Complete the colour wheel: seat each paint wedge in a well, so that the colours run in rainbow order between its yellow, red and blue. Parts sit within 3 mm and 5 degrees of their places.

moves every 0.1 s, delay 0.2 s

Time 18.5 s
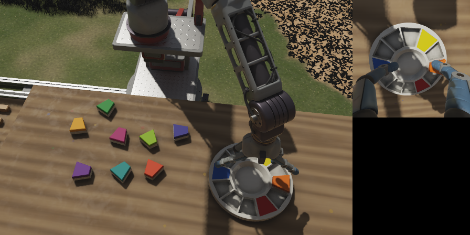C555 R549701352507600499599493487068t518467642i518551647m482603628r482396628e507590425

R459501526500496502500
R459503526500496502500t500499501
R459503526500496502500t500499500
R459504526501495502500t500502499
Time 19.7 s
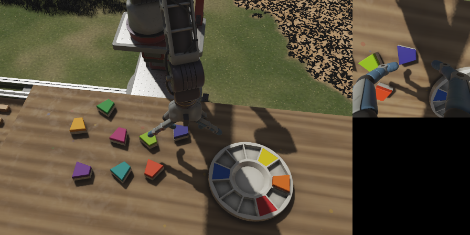C555 R501706382501600500600499504068t518467642i518551647m482603628r482396628e485569439

Rt500499501
Rt500499501
R500500500500499500500t500501499
hold
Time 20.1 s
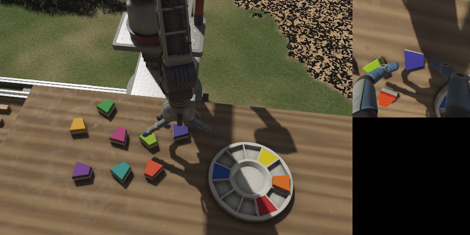C555 R498709384500600500600500505068t518467641i518551647m482603628r482396628e484570438

Rt500500499
Rt500483504i500509499m500495504r500506504
Rt500483505i500507500m500487510r500513510
Rt500477502i500515497m500486510r500514510
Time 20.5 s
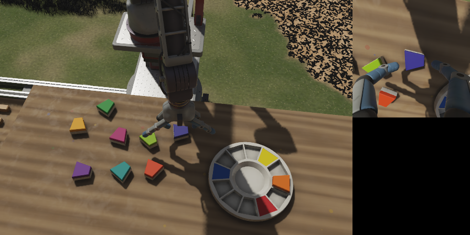C555 R498709384500600500600500506067t518468641i518551647m482603628r482396628e484570438

Rt500471496i500516496m500486509r500514509
Rt500474495i500515495m500485508r500515508
Rt500481496i500515495m500485508r500515508
Rt500489498i500512496m500485507r500515507
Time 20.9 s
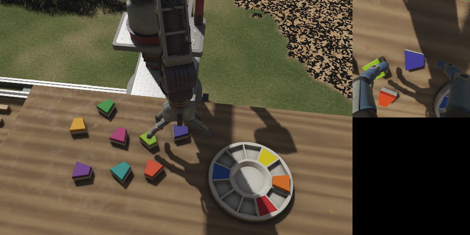C555 R498709384500600500600500506110t518440644i518566645m482589639r482411639e484570438

Rt500491498i500509497m500488505r500512505
Rt500491497i500507497m500492502
Rt500489495i500506497m500495501r500505501
Rt500489494i500506498m500496500r500504500
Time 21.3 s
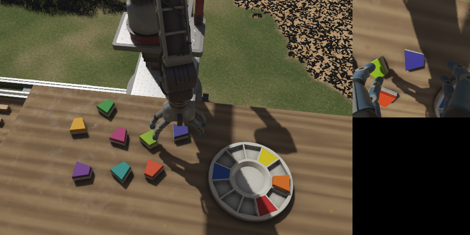C555 R498709384500600500600500506126t518418640i518582640m482572647r482429648e484570438

Rt500491495m500495501r500503500
Rt500494496i500504498m500495500r500504500
Ri500505498m500495500r500505500
R501500502i500505498m500495500r500505500
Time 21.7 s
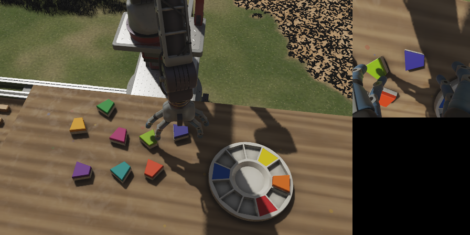C555 R498709384500600500600500506126t518405633i518589637m482565648r482435649e484570438

R501500505i500504498m500495500r500505500
R501501508i500505497m500495500r500505500
R501501510500501500500i500505497m500495500r500505500
R502501512i500505497m500495500r500505500
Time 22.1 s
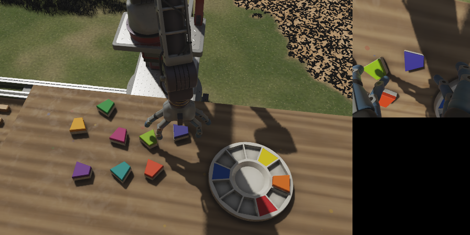C555 R498709385500600500600500506126t518402631i518595634m482559649r482441649e484570439

R503500513i500505496m500495499r500505499
R503501512i500504497m500496499r500504499
R502501510m500496499r500504499
R501501508m500495499r500505499
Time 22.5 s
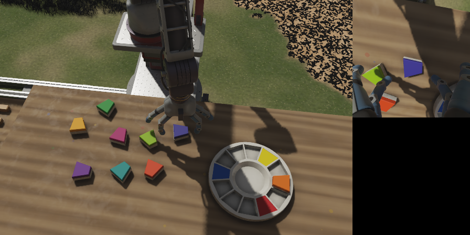C555 R499709389500600500600500505126t518402631i518601630m482552648r482447648e485568441

R501500506
hold
R500500502
hold
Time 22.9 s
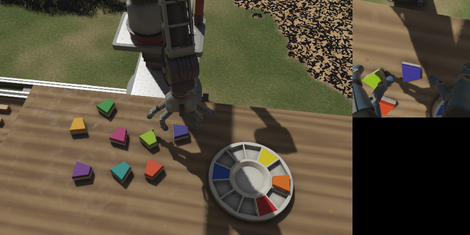C555 R499710393500600500600500505126t518402631i518604628m482547647r482453647e485567442

hold
R500502499
R500504500i500500499
R500507500500501500500
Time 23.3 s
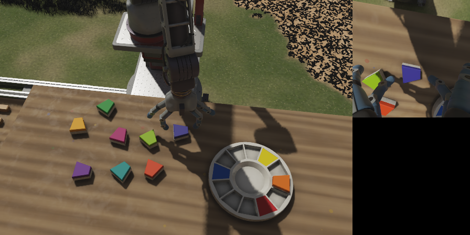C555 R499710393500600500600500505126t518402631i518604628m482546647r482453647e485567442

R500509500i500502498
R500510499i500505496
R500509500
R500507500i500501499
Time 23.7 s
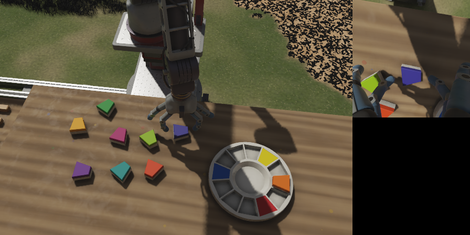C555 R499713393500600500600500504126t518402631i518602630m482546647r482453647e486569440

R500505500i500499501
R500503500
hold
hold
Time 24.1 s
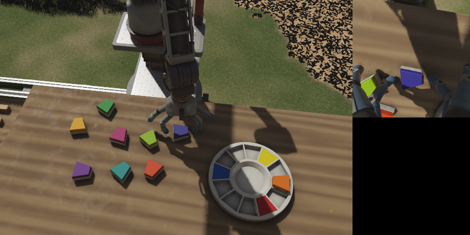C555 R499715393500600500600500504126t518402631i518604627m482546647r482453647e486570438

hold
Rm500486500r500514500
hold
Rm500487500r500513500
Rm500488500r500512500
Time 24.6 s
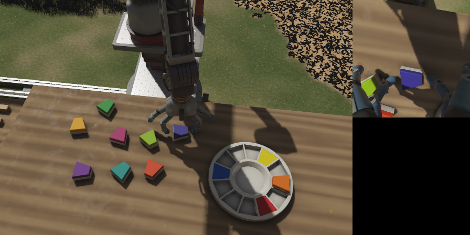C555 R499716393500600500600500504126t518402631i518604628m482539647r482460647e486570438

hold
Rm500493499r500509499
Rm500489498r500513498
Rm500485497r500515497
hold
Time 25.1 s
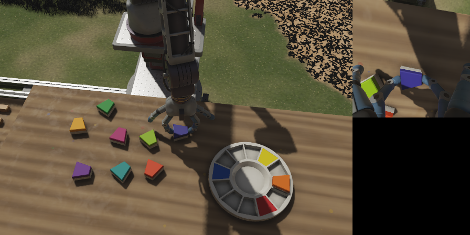C555 R499715393500600500600500504126t518402631i518604628m482530648r482471648e486570438

Rr500515496
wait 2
R500493500
R501484499
R503475495500499500500
R507471489500498500500
R514473479500496500500
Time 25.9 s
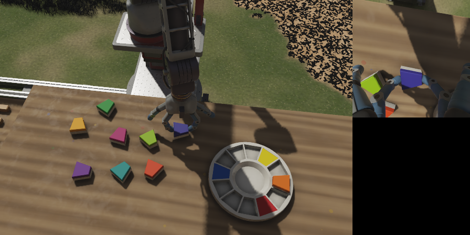C555 R499711393500600500600500504126t518402631i518604628m482530648r482471647e486569440

R520478470500495500500
R523486464501494500500
R524490462500494500500
R524495461500494500500
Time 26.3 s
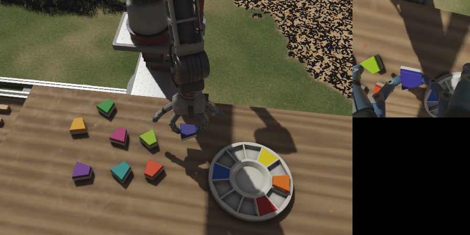C555 R506701384500600500600500510126t518402631i518604628m482530648r482471647e486567443

R525497461500494500500
R524500460500494500500
R525502460499493500500
R525505460499493500500
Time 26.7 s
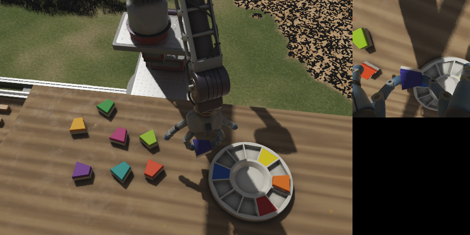C555 R516699367500600501598500518126t518402631i518604628m482530648r482471647e491573436

R525507461499494500500
R521511466500495499500
R516514474500496499500
R509515484
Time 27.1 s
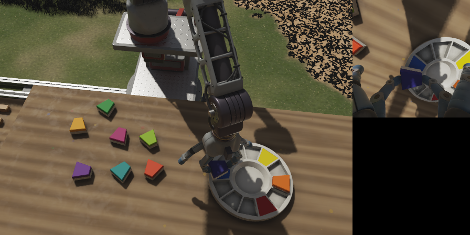C555 R526701351500600500596500527126t518402631i518604628m482530648r482471647e497584426

R504514492499499500500
R501509497
hold
hold
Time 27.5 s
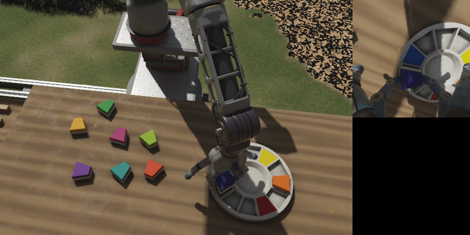C555 R529707345500600501595500530126t518402631i518604628m482530648r482471647e500593420

R500501500
R500501499
R499503499
R499505500
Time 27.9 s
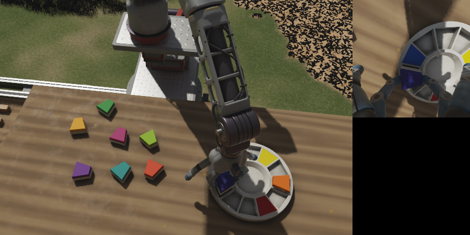C555 R529708345500600500595500530126t518402631i518604628m482530648r482471647e500593419

R500506500
R500506500
R500505500
R500505500
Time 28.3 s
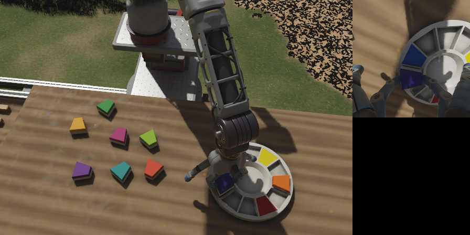C555 R529709345500600500595500530126t518402631i518604628m482530648r482471647e500594419

R500505500
R500505500
R500504500
hold
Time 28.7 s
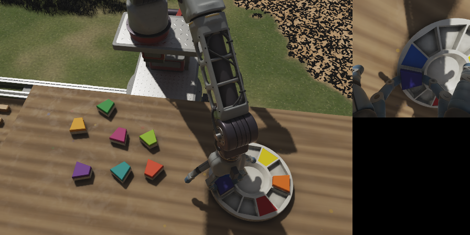C555 R529712345500600500595500530126t518402631i518604628m482530648r482471647e501596418

R500501500
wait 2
Rm500513500r500487500
Rm500515501r500485501
Rm500516501r500485501
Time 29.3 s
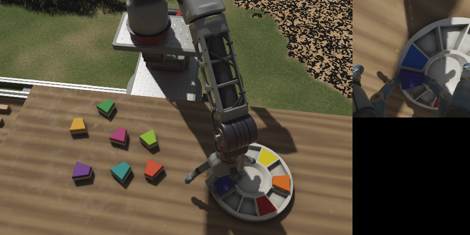C555 R529713345500600500595500530126t518402631i518604628m482530648r482471647e501596418

Rm500510499r500489499
Rm500501498r500497498
Rm500498498r500501498
Rm500497499
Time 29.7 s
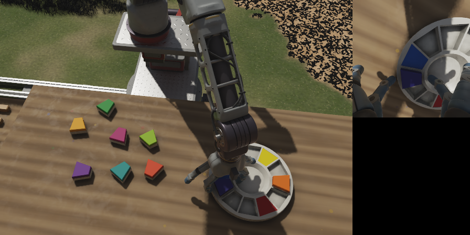C555 R529713345500600500595500530126t518402631i518604628m482546648r482455648e501596418

Rr500502500
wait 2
R500493500
R498485501
R490477505500504500500
R480476509500509500500
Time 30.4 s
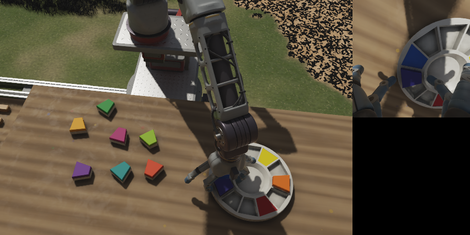C555 R529711345500600500595500530126t518402631i518604628m482543647r482457647e501596418

R470479514500514500500
R464486517500516500500
R461491518500518500500
R460495517500518500500
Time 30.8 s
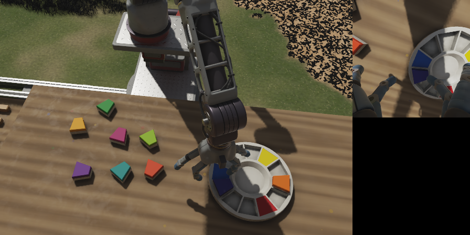C555 R520702349500600500599500516126t518402631i518604628m482543647r482457647e496587423

R460497518501518500500
R460498518501518500500
R460498518500518501500
R460499518500518501500
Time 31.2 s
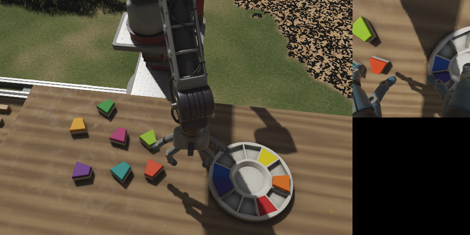C555 R503700357501600500600499491126t518402631i518604628m482543647r482457647e487579428

R461500518500518500500
R461501517501518500500
R461501518501518500500
R460501518500518500500
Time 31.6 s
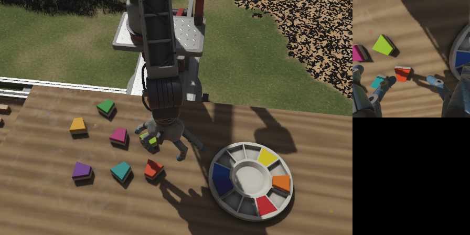C555 R487700364501600499594499465126t518402631i518604628m482543647r482457647e479573433

R460501518500518501500
R461501517500518501500
R461503518501518500500
R461503519500518500500
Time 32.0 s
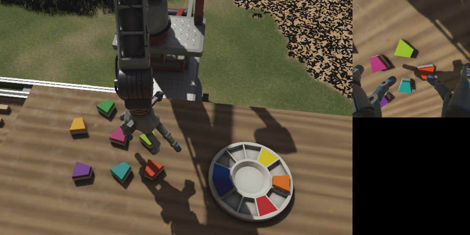C555 R471700371500600500582500443126t518402631i518604628m482543647r482457647e470570437

R461503518500518501500
R462503518500518501500
R461504518500518500500
R460503519500518500500
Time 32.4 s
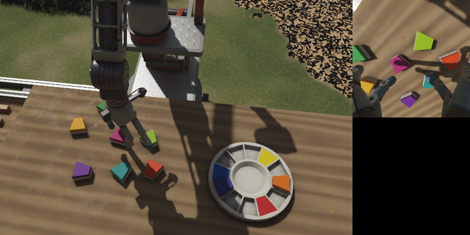C555 R455701379500600500564500424126t518402631i518604628m482543647r482457647e463567440

R460503519501518500500
R460505518501518501500
R460507517500518501500
R461507517500518500500
